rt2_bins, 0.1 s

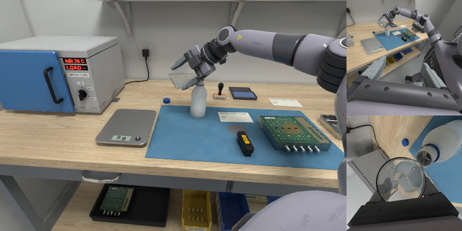R 607 -492 163, 69 28 -66, -69 -2 -73, 73. L 343 105 351, -1 -89 -45, -100 0 4, 94. Camera 128 -58 384, 66 -55 -51, -64 -77 0

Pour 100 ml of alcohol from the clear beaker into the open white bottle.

0 128 128 128 129 127 128 85 128 128 128 128 128 128 0
